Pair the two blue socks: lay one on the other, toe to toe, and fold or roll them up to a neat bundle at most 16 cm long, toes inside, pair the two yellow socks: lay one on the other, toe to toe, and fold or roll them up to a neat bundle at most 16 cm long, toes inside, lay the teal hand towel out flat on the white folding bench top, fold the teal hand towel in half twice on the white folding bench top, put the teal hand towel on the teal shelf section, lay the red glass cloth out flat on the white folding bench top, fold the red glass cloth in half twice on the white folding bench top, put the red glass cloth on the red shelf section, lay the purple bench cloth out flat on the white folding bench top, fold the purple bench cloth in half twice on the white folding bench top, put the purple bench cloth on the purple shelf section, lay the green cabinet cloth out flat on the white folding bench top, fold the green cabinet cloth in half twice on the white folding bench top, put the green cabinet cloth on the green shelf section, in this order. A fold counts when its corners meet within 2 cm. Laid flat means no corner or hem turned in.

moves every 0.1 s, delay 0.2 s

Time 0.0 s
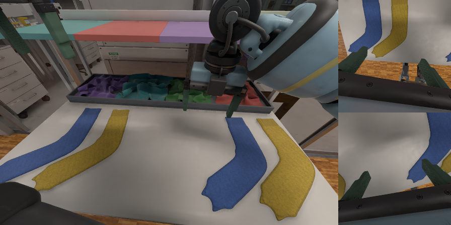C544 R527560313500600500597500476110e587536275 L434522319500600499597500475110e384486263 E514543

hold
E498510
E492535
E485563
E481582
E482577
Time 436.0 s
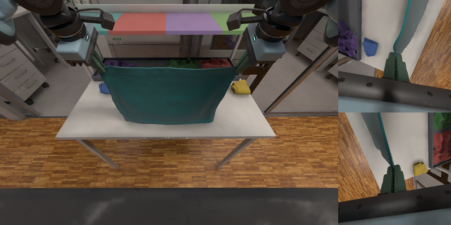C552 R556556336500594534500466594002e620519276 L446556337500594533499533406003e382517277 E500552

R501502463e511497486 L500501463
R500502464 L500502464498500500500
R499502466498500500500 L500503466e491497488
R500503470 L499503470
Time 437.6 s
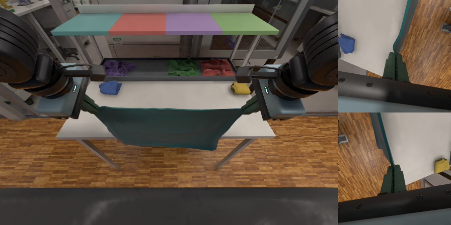C552 R556570306500595531500469595002e630525266 L446570307500595530499530405003e372523268 E500552

hold
hold
hold
hold
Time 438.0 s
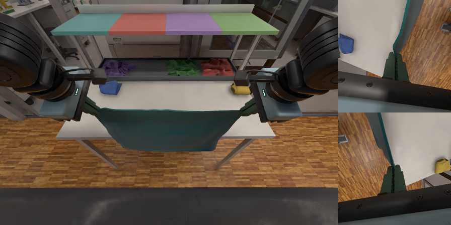C552 R556571306500595531500469595002e630525266 L446571307500595530499530405003e372524268 E500552

hold
hold
hold
hold
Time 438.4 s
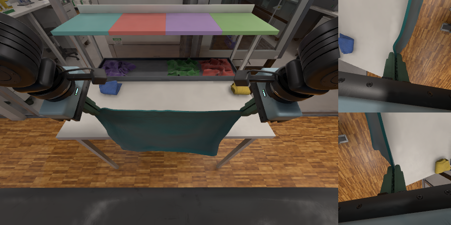C552 R556571306500595531500469595002e630525266 L446571307500595530499530405003e372524268 E500552

hold
hold
hold
hold
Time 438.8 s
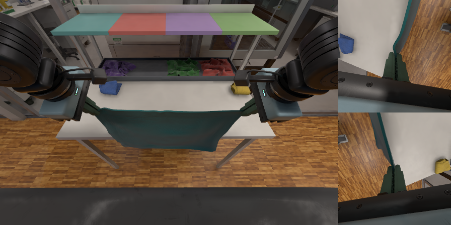C552 R556571306500595531500469595002e630525266 L446571307500595530499530405003e372524268 E500552

hold
hold
hold
hold
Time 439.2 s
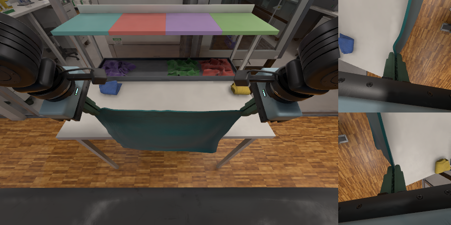C552 R556571306500595531500469595002e630525266 L446571307500595530499530405003e372524268 E500552

hold
L499501501
R500501504 L499501504
R500502509 L500502508e502498502
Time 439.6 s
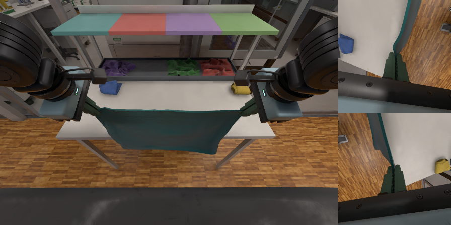C552 R556571306500595531500469595002e630525266 L446571307500595530499530405003e372524268 E500552

R500504515501500500500 L500504515502500501500e503498504
R499505521502500500500 L500506521503500501500
R499507526503500500500 L501507526503500500500
R499508529503500500500 L501508529503500500500
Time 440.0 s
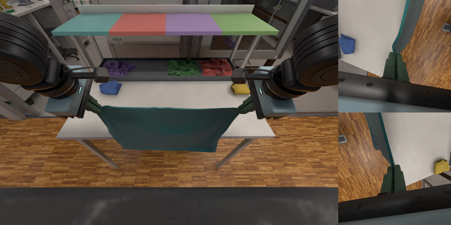C552 R556573310500595531500469595002e629526268 L446572311499595531499531405003e372524269 E500552

R500507530503500500500 L500508529503500500500
R500508529503500500500e494502508 L500509528503500500500
R500509528504500500500e495502507 L500509528504500500500
R499509528504500500500e494504508 L500510528504500500500e506503508
